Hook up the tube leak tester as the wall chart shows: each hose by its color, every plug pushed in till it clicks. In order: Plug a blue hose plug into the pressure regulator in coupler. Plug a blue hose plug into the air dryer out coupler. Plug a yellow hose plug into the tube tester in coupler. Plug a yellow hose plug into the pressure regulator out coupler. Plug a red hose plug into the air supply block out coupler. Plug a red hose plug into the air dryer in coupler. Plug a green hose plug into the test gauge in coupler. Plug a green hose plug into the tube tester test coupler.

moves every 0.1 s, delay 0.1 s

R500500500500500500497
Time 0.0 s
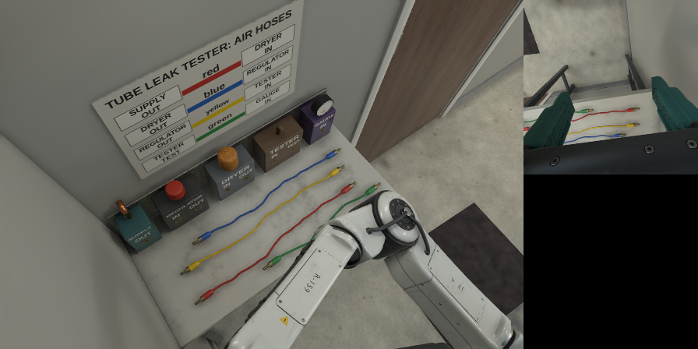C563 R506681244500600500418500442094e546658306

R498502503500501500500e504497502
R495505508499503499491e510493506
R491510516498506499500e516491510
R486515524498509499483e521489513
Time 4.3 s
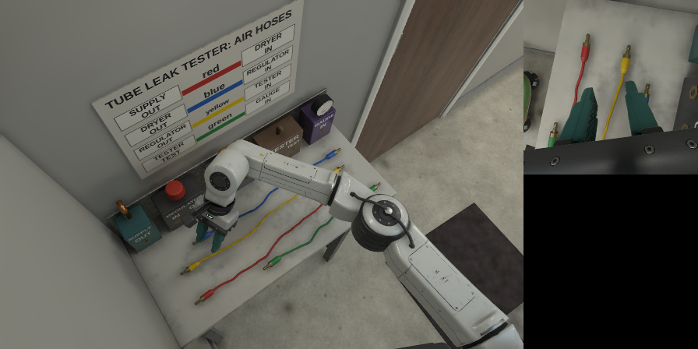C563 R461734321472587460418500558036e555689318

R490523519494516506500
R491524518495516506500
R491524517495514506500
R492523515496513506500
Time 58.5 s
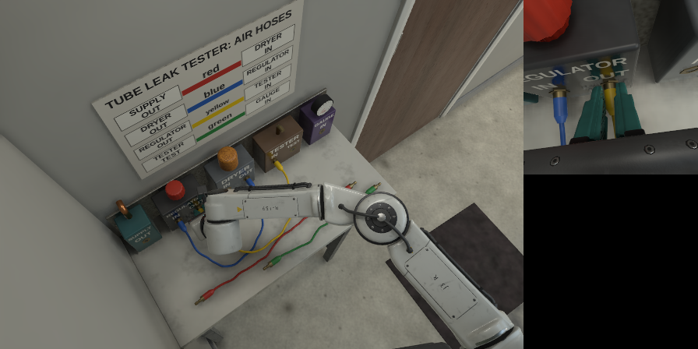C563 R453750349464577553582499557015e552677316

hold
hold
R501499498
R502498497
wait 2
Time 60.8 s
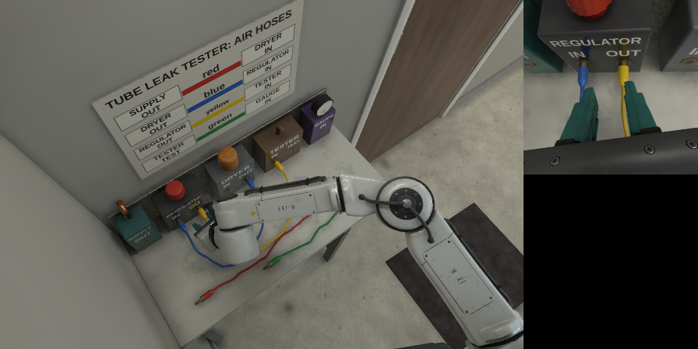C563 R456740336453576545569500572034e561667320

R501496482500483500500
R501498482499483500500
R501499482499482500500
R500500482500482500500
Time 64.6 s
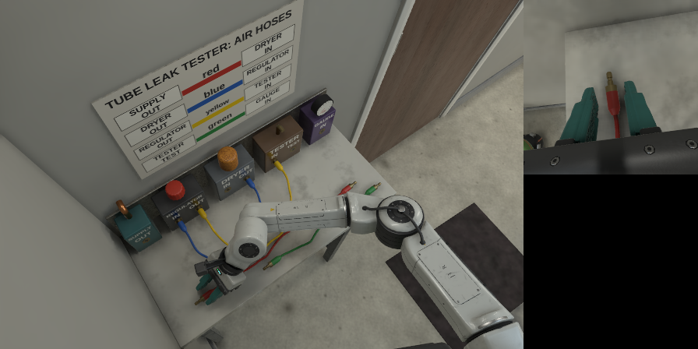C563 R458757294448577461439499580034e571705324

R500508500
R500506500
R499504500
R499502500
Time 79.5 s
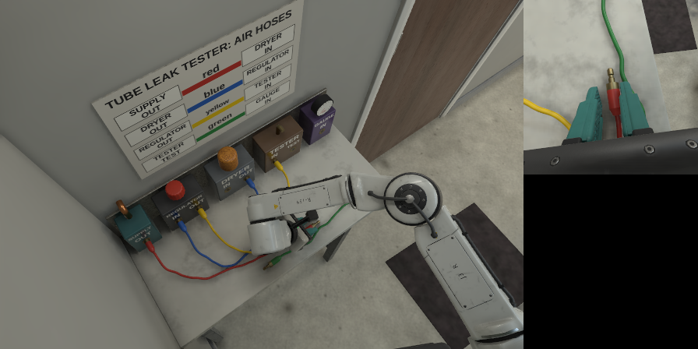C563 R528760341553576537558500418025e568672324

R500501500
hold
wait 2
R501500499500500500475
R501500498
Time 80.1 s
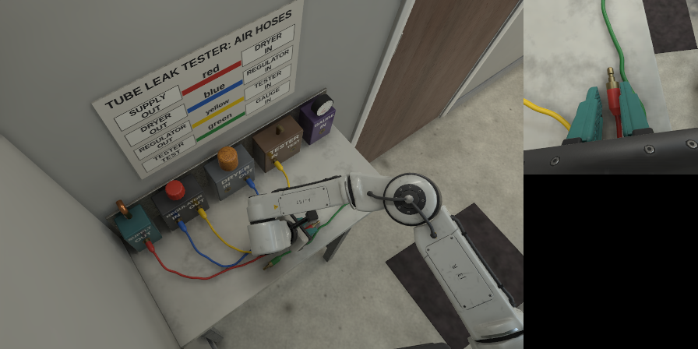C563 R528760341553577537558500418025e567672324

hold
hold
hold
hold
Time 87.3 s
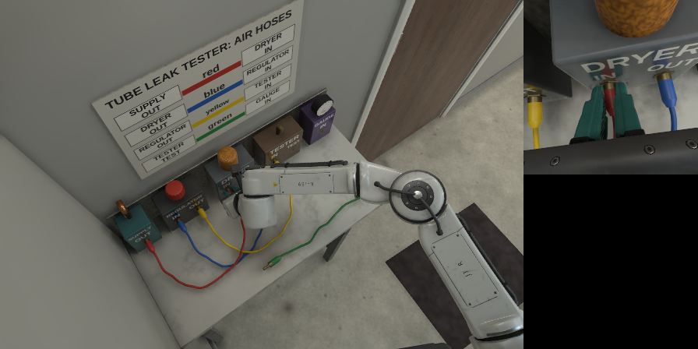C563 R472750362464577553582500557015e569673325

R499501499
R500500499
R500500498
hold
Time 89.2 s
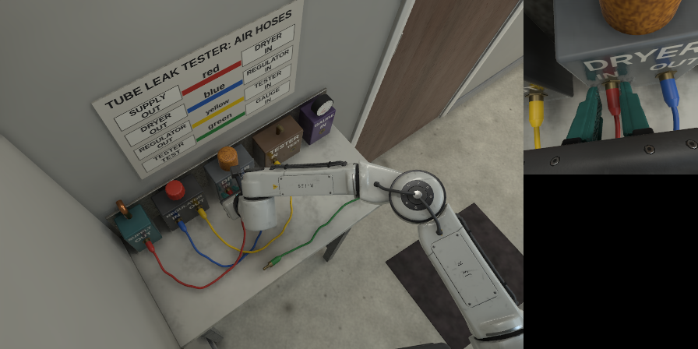C563 R472750362463576553582499557029e569673325

hold
hold
R504495497500501500500e501491499
R509489494500502500500
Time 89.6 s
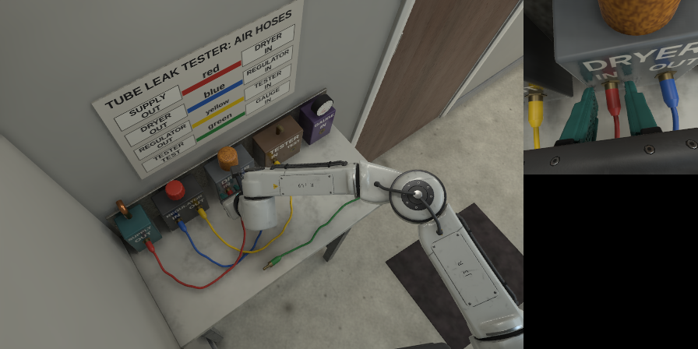C563 R472750362463576553582500557034e570673325

R519483492500505500500
R529481492500509500500
R536481494500513500500
R540485497500516500500
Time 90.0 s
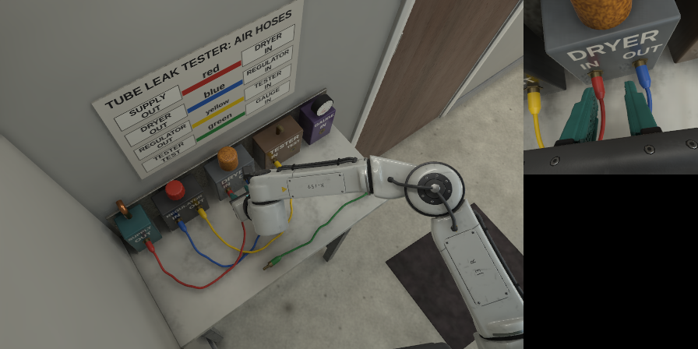C563 R482743359468576557587500549034e574664326

R541489501499517500500
R540492503499517499500
R539494505500517499500e517497504
R539496505500518500500e518501505
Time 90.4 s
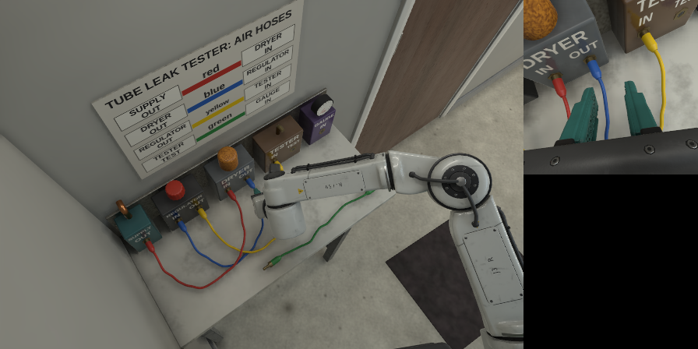C563 R498739359483576562596500527034e582657326

R539499506500518500500e515501504
R538500505500518499500e512497502
R538500506500517499500
R539500506500517500500
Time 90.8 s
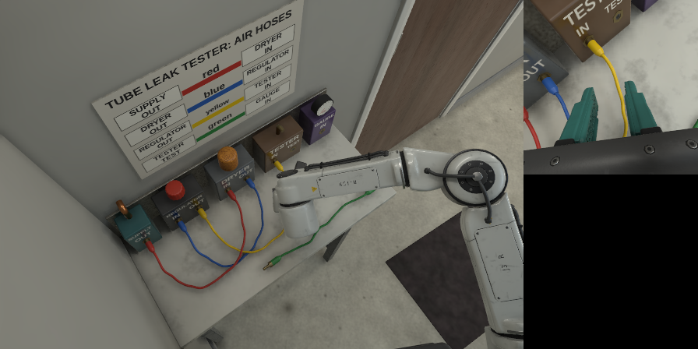C563 R515738362499576565600500501034e588656327

R540500506500518500500
R539500504500518499500
R539501505500517499500e519506504
R539502505500517500500e523512506
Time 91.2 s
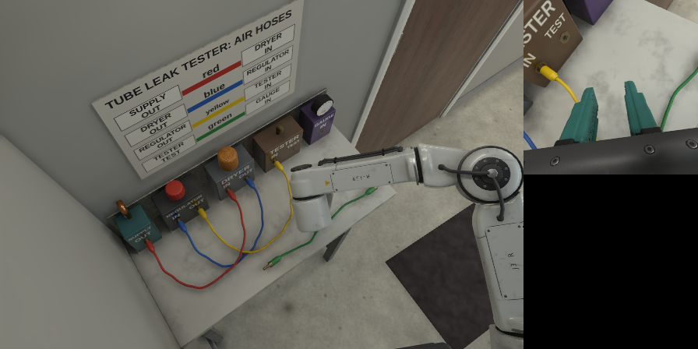C563 R531738364516576563597500476034e595655328

R539502505500517500500e520508504
R536501504500517500500
R536502505500517500500
R537504506500517500500
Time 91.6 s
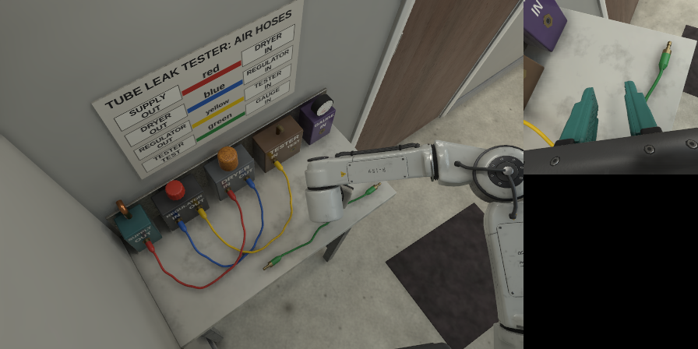C563 R547739366530576557588500453034e603658330

R537505505500517499500
R538506505500518499500
R538510505500518500500
R537514505500517500500
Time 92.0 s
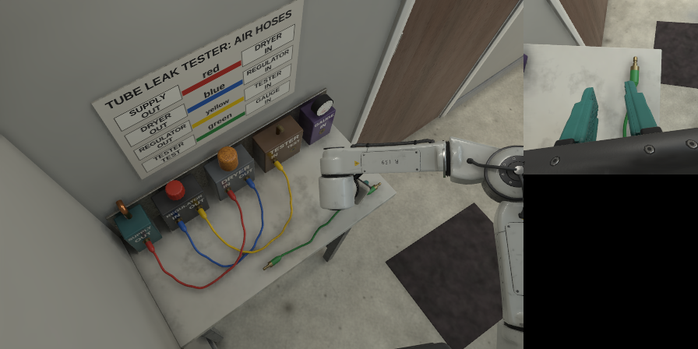C563 R563742368544576547573500432034e610660330

R531520504500514500500
R523523502500511500500
R514521500500506500500
R506514500500502500500
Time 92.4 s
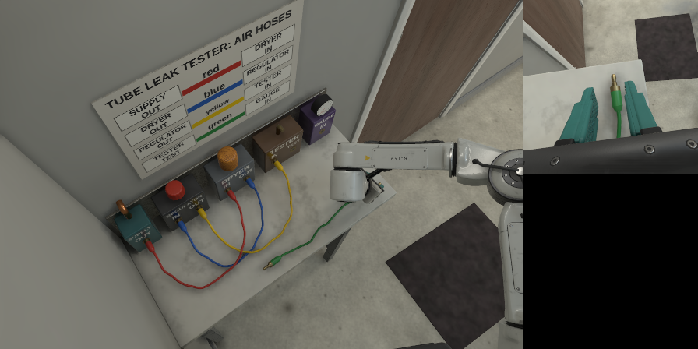C563 R575751369552576538559500419034e615665331

R502507500
hold
hold
R500504500
R500508500
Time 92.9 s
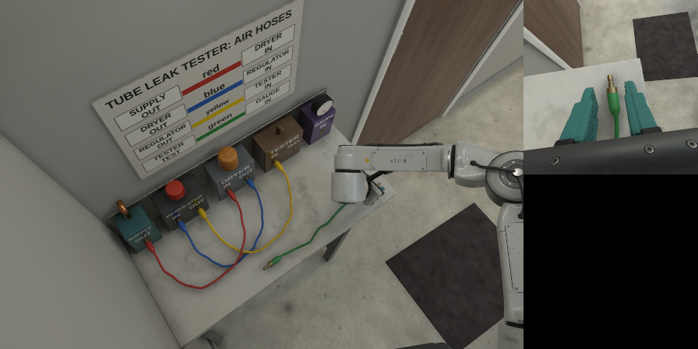C563 R576753369552576538559500419034e616668332

R500511501
R500511501
R500510500
R500509499
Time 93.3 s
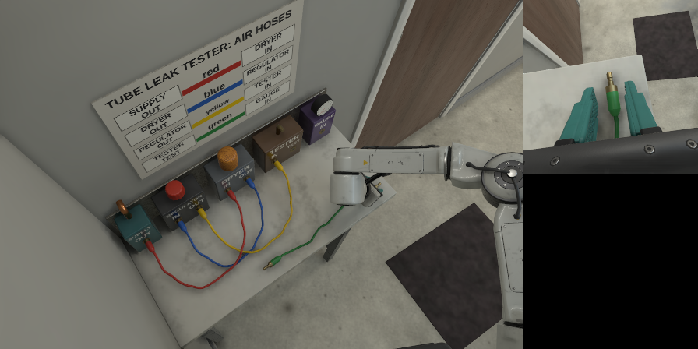C563 R576758370552576538559500419034e615671332

R500506499
R500504500
hold
R499501500
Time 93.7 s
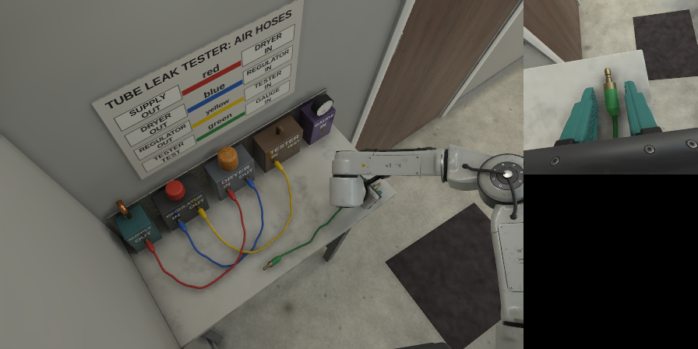C563 R576760370552576538559500419034e614672332

hold
R500500500
hold
hold
R500500500500500500466
hold
R501500500
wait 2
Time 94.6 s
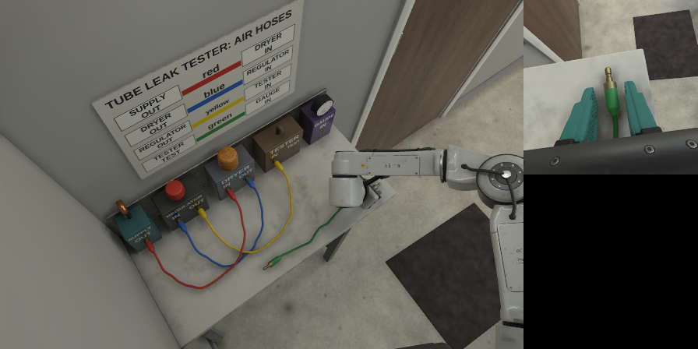C563 R576761370552576538559500419034e614673332

hold
hold
hold
hold
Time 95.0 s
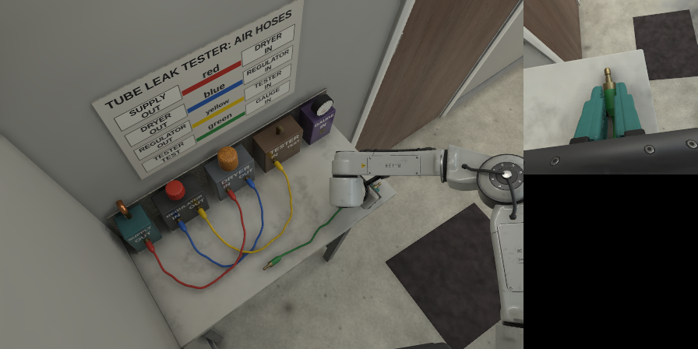C563 R576761370552576538559500419014e614673332

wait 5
R499494502500499500500
R496486507500498500500
R490480516500494500500
R484479525500491500500
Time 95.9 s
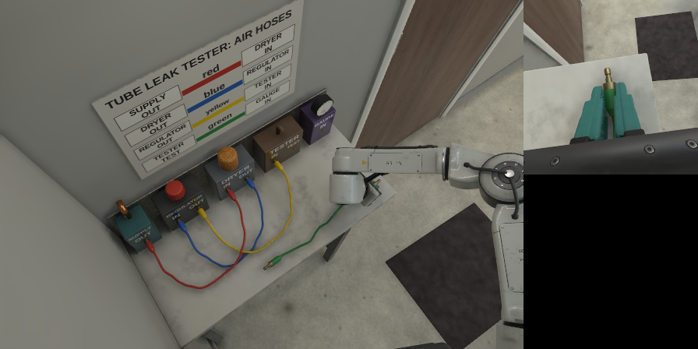C563 R575757372552576539561500420014e614671332

R478484533500488500500
R475490538500485500500
R475495538500483500500
R475497534501482501500
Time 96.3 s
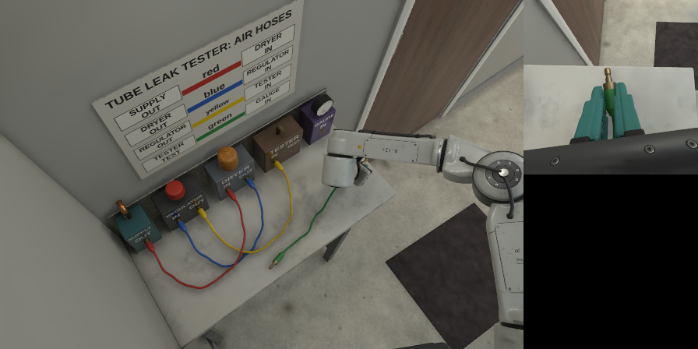C563 R566751386544576547574499433014e610669332

R479499528501482501500
R483498522501481500500
R486498517500481500500
R488498513500482500500
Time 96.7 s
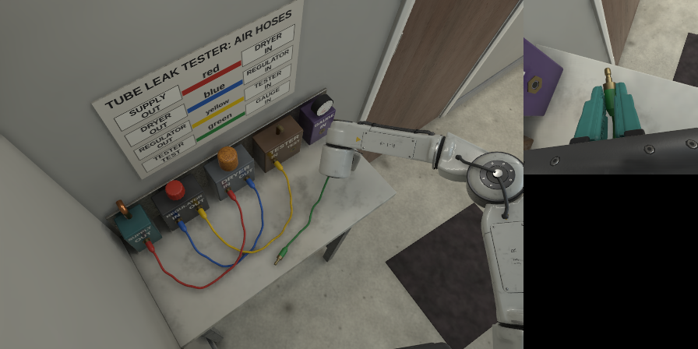C563 R557751397530576558589499455014e608670332

R490499510500482501500
R491499507500482501500
R493499506500482500500
R495500505500482500500
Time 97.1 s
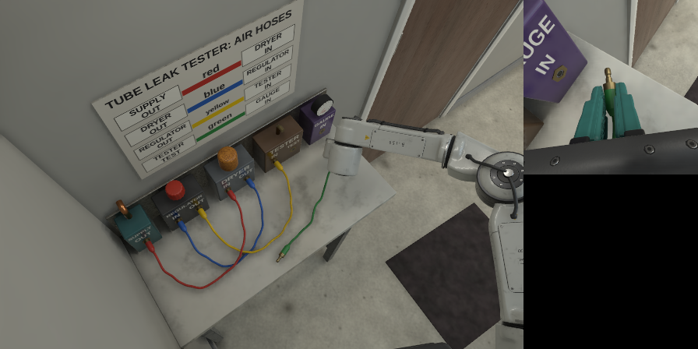C563 R553750401513577563598500480014e612670332

R496500503500482500500
R497499502500482500500
R496499501500481501500
R496499502500482501500
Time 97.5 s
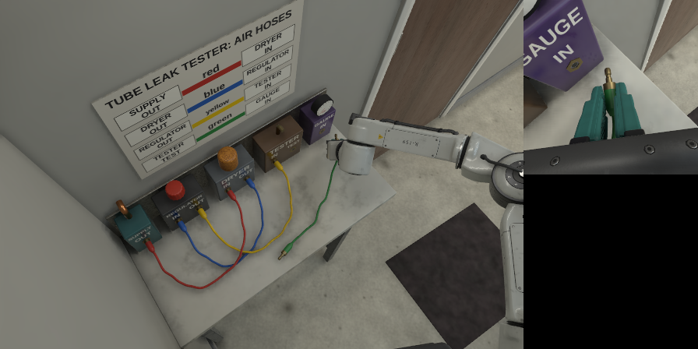C563 R551750403497577564600499506014e619669331

R495500502500482500500e515501497
R495500502500482500500e513503498
R497500502500482500500e514505498
R496500502500482501500
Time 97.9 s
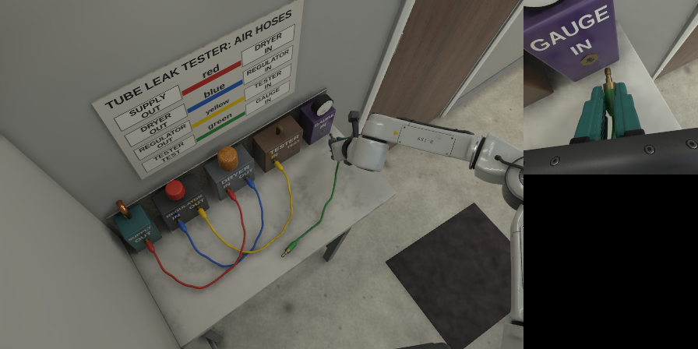C563 R549750404480577561595499532014e625670330

R496500503500483501500
R496500503500485500500
R497499503500489500500
R497499501500493500500
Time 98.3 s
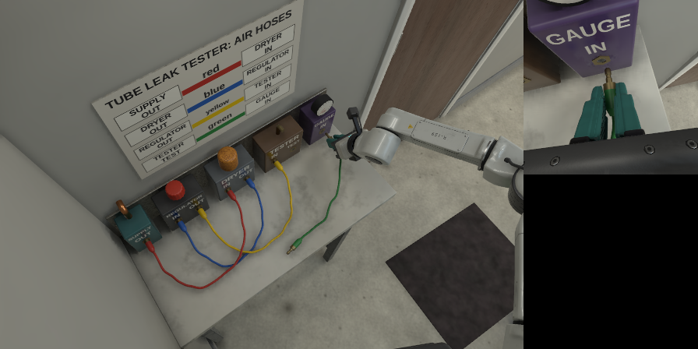C563 R547750405466577555585499553014e631674330

hold
hold
R500500500
hold
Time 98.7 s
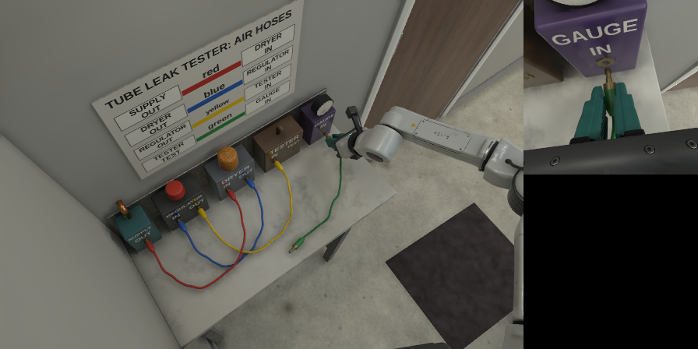C563 R547750405464577553582499557014e632677330

hold
hold
R499500500500499500500
R498500501
R497500502
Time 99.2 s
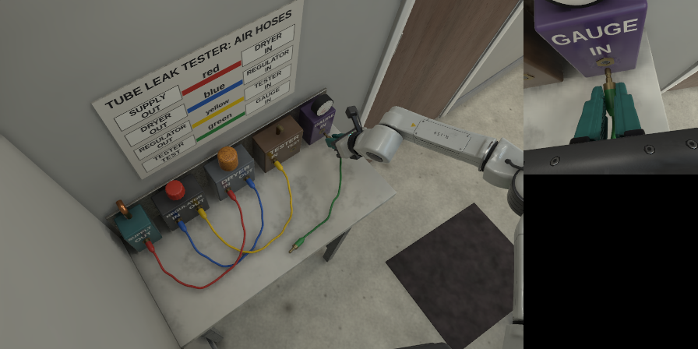C563 R547750405464577553582499557014e632677330

R497499503
R497499503
R497499503
R497500503
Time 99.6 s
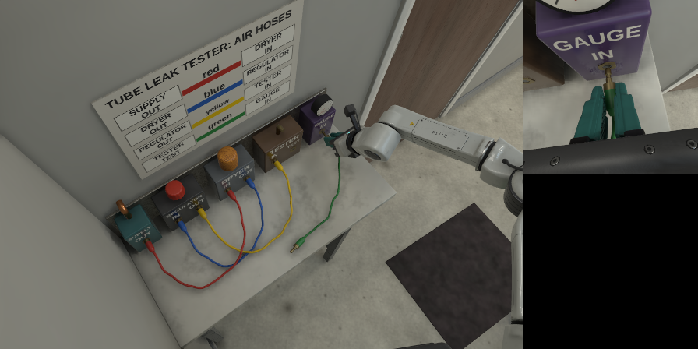C563 R546750407464577553582500557014e631678330

R498500503
R498499503
R497499503
R497500503
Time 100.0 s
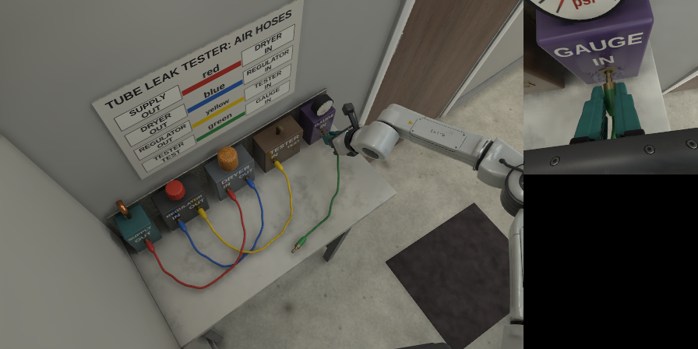C563 R545750408464577553582499557014e629678330

R497500503
R497500504
R496500505
R496500504
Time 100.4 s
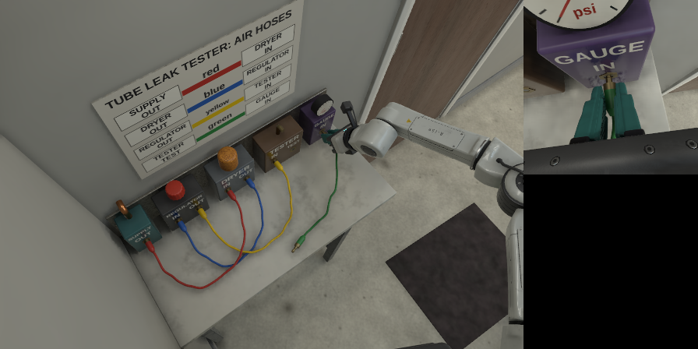C563 R544750409464577553582499557014e628679331

R496500504
R496501504
R496501504
R496502505501500501500
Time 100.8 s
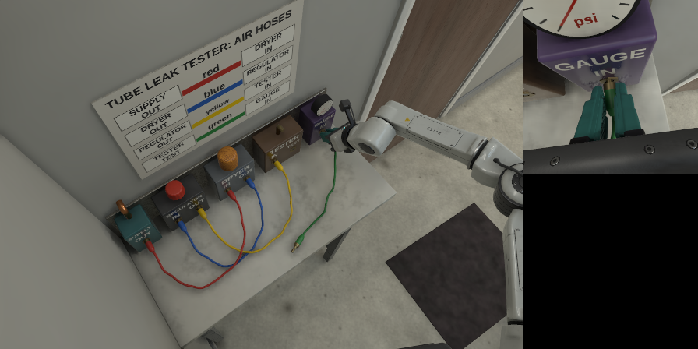C563 R543750410464577553582499557014e627680331

R496502505
R497501504
R496501504
R496501504
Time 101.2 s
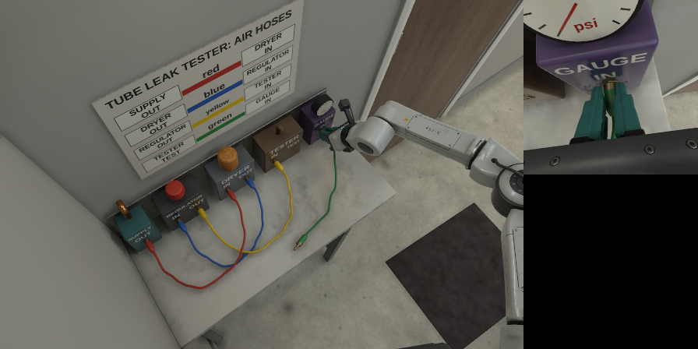C563 R543750411464577553582499557014e626681331

R496502505
R496501505
hold
hold
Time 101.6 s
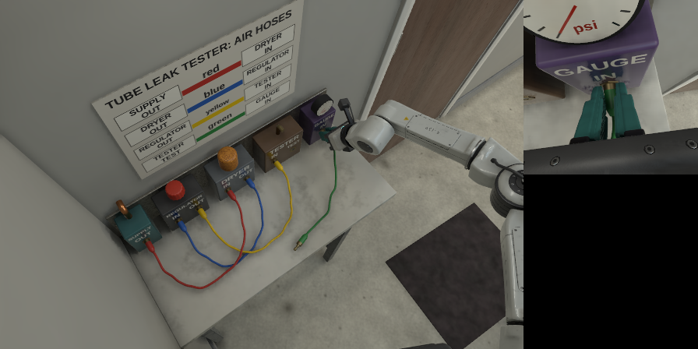C563 R542750411464577552582500557014e626681331

hold
R496500503
R497500501
R499499500
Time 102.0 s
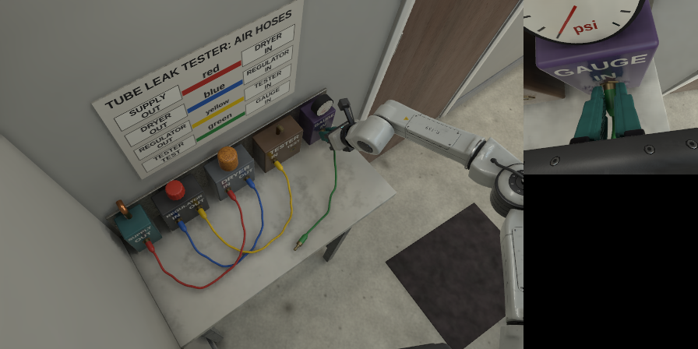C563 R542750411464577552582500557014e626681331

R500499499
R501499498
R501499498
hold
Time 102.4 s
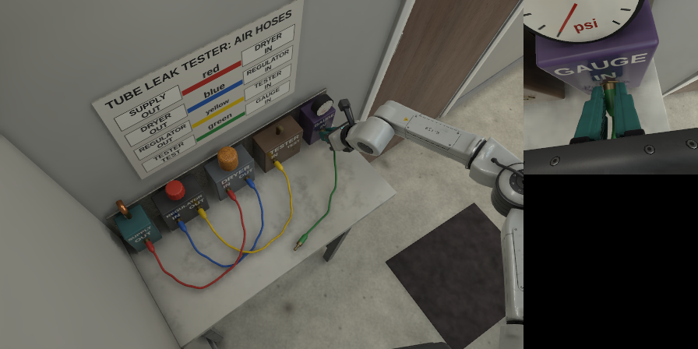C563 R542750411464576553582499557014e626680331

hold
R501499499
R500499500500500500519
hold
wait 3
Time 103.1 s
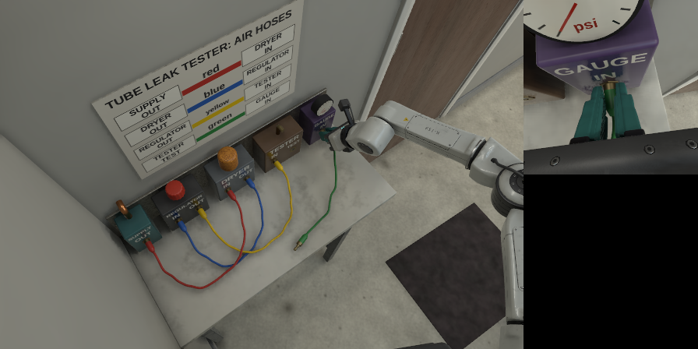C563 R542750411464576553582499557015e626681331

hold
hold
hold
R500500500
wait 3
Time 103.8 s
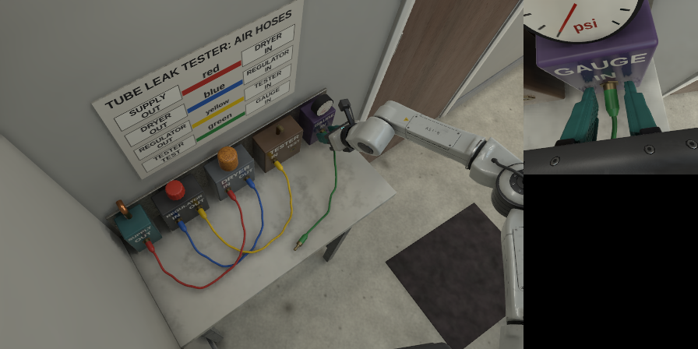C563 R543750411464576553582499557033e626681331

R502495496500499500500
R504489490500498500500
R505482480500494500500
R502479471500489500500
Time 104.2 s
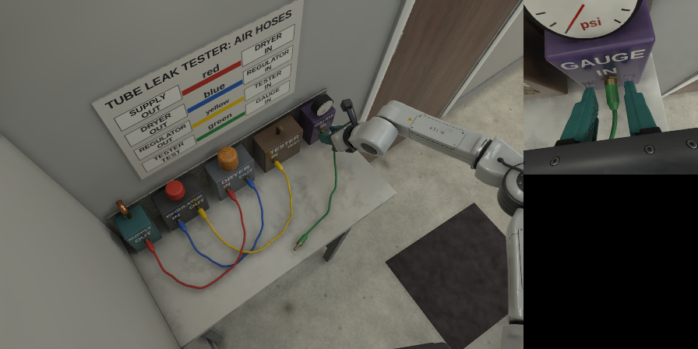C563 R544747408462576553581499559033e628679331

R500482469499486500500
R497488470499483500500
R495492471500482500500
R494494472500482500500
